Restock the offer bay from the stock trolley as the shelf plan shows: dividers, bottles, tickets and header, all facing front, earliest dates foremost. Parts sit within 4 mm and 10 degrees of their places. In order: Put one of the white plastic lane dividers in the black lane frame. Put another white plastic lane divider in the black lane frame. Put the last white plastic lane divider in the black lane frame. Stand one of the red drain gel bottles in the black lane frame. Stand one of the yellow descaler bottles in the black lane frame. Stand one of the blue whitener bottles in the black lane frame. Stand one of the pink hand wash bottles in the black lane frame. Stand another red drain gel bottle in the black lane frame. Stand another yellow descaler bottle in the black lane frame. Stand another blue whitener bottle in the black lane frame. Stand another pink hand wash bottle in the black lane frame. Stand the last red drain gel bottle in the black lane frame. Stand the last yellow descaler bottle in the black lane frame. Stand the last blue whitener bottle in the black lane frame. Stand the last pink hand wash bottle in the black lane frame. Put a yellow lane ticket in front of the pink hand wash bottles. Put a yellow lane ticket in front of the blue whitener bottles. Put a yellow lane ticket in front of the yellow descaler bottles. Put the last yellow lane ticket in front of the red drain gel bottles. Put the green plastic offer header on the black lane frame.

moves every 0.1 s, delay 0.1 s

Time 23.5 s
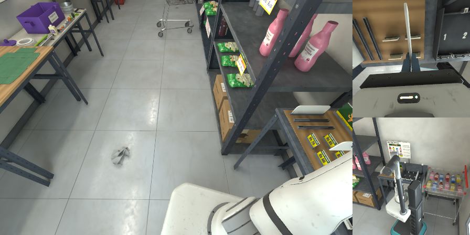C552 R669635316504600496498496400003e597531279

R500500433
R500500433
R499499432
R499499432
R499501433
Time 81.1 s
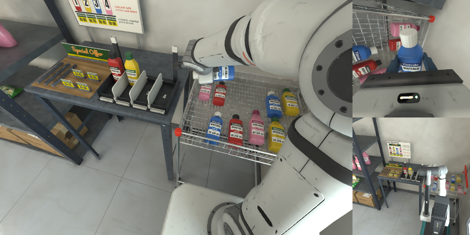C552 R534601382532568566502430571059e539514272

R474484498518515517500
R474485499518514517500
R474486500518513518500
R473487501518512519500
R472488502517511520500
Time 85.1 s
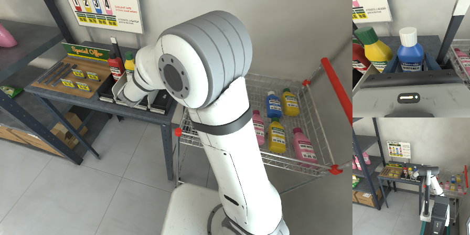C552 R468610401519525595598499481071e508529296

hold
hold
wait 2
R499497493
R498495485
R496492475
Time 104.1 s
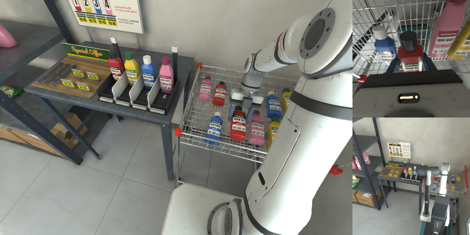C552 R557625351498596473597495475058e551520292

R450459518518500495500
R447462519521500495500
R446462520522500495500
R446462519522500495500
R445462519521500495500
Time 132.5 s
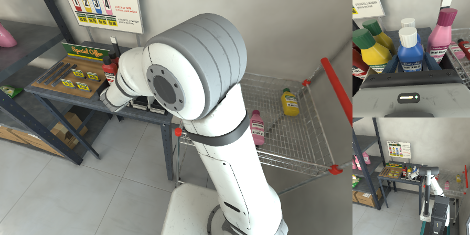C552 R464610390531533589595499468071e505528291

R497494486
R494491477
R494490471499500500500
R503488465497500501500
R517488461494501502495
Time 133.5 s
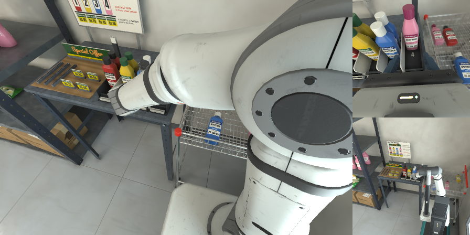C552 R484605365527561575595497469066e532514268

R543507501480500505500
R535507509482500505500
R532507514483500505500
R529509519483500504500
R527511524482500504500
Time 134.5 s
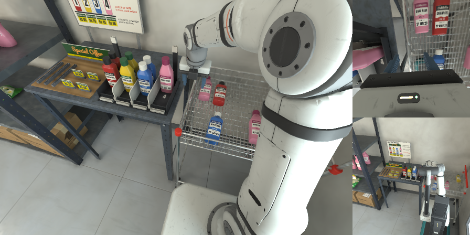C552 R520614387508599512596495473066e538524301

R529514543475500507500
R527513540477500506500
R525512538480500504500
R522515535486499503500
R520517531491500502500
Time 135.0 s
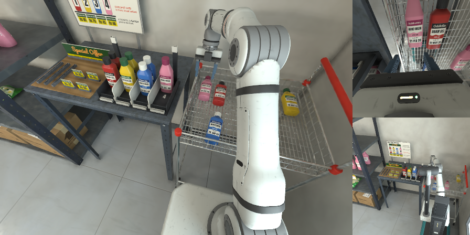C552 R534620409497596472597495475066e544555337

R514520520
R506521511
R501516504500500499500
R500512501
R500507500
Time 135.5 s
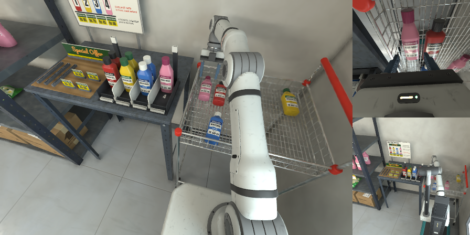C552 R539629417496594466597495475066e547569345

hold
hold
R500505500
R500511500500499500500
R500522500
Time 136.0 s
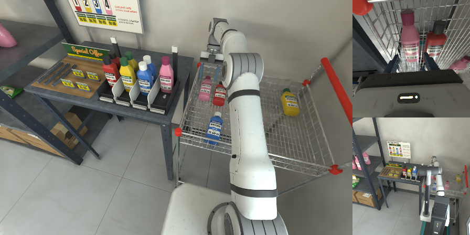C552 R539632417496594466597495475066e546569345

R500530500
R500531500
R500526500
R500518500
R500511501
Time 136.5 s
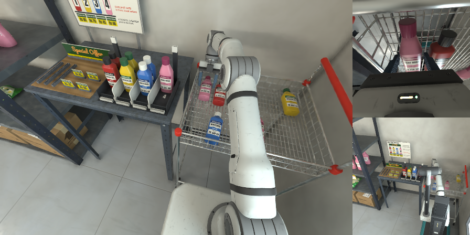C552 R539646417496594466597495476066e546573347

R500505500
hold
hold
R500499500501500500481
hold
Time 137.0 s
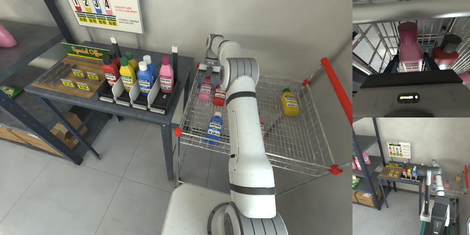C552 R539648417496594466597495476063e546573347

R500499500500500500500
hold
hold
hold
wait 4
R500492500
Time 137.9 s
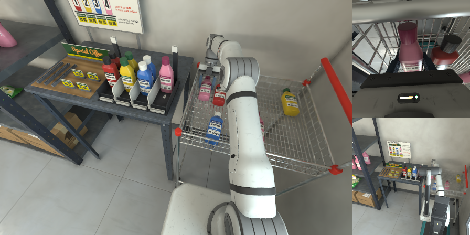C552 R539648417496594466597495476057e546573347

R500483500
R500470499
R500460497502500499500
R496454491508500498500
R490454484515500496500
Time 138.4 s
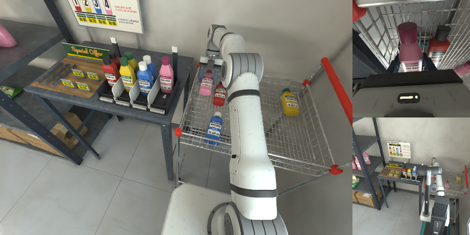C552 R538633415498596471597495476057e546563341

R485459478520500495500
R482465474524500494500
R482469471525501493500
R480470469526501493500
R480471470525500493500
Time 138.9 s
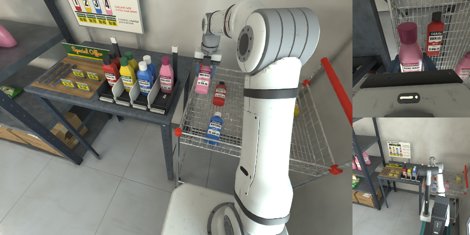C552 R529616402509599513596495473057e540528308

R480472470525500493500
R480472471525500494500
R481472472524500494500
R483474475521500495500
R484477478519500495500
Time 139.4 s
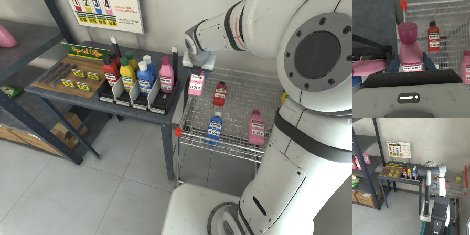C552 R519601386521580557595496471057e539515276

R484479480517501495500
R483480482517501496500
R481481484517501496500
R478482486517500495500
R471482490519500494500
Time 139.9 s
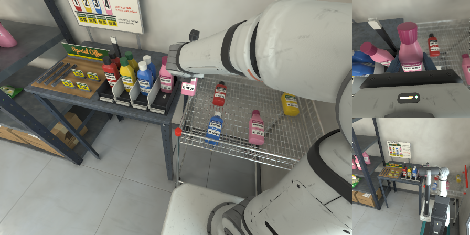C552 R510593377527559576595497469057e540513263

R464483494521500494500
R457487502518500496500
R456492510514500497500
R462497513508500498500
R471500510
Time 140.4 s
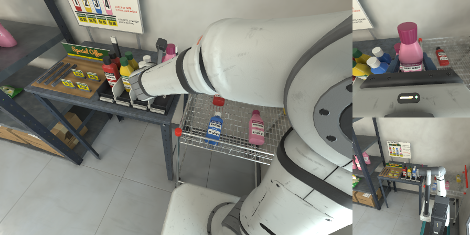C552 R489589379531534589595498468057e531515271

R481500506
R488500504
R494500502
hold
hold
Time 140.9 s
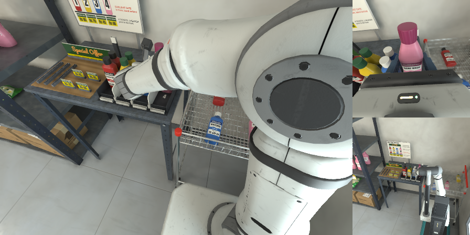C552 R483589381531534589595498468057e526516274

R501505501501500500500
R501513502
R501525504
R502532505501500499500
R502534505
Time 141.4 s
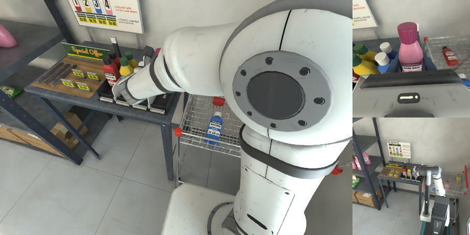C552 R484598383531533589595499468057e522518279

R501529503
R501520501
R501513501
R500509500
R500507500
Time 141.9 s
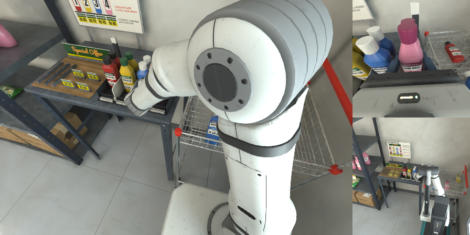C552 R484609384531532589595498468057e517521285

R500504500
R500503500500500500515
R500501499500500500513
hold
hold
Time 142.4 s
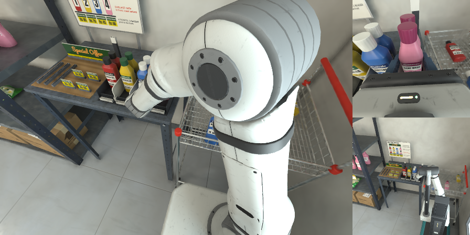C552 R484610384531532589595498468068e516522285

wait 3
R500500500
hold
hold
R498497494
R496494486
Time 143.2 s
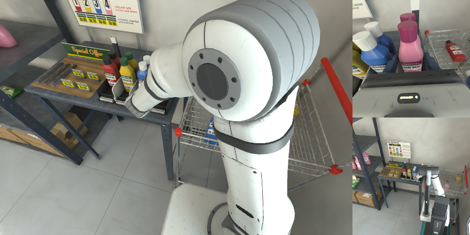C552 R484610383531532589595498468070e517521285

R494490477
R495488472499500500500
R502487465497501501500
R514489461493501502496
R533496470486501504500
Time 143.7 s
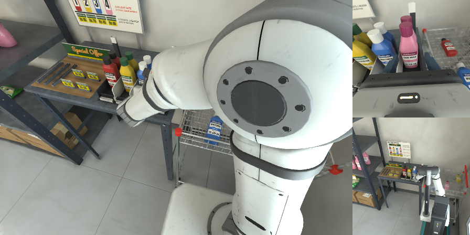C552 R486604366531539587595498468067e524516273

R547504483479500506500
R549508497476500507500
R542509506478500506500
R533509512481501505500
R529509514483501505500
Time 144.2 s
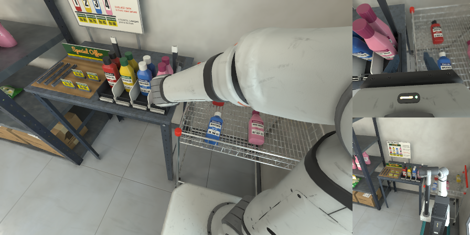C552 R506607366525569568595496468066e539513263

R525507514485500505500
R523507516485500504500
R522508518484500504500
R523510519483500505500
R526511521482500505500
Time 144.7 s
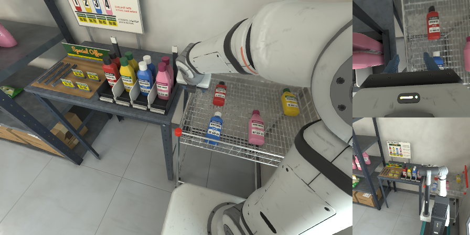C552 R520611376518589542595496469066e539514273

R530512524479500506500
R534512528476500507500
R537512530474500507500
R538511531474500507500
R538511531474500508500
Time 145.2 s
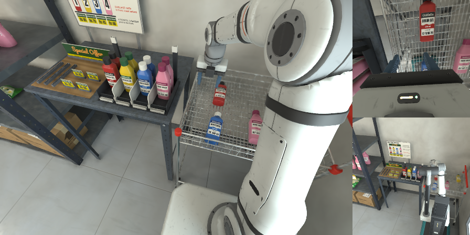C552 R537616390507600504595495471066e543524302

R538511531474500508500
R536512531475500507500
R533514529481500505500
R528517525489500503500
R519519516495500501500
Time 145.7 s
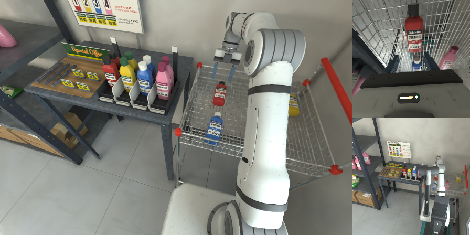C552 R555623405495595468596496472066e554552334

R509521508
R502517503
R500512501
R500506500
hold
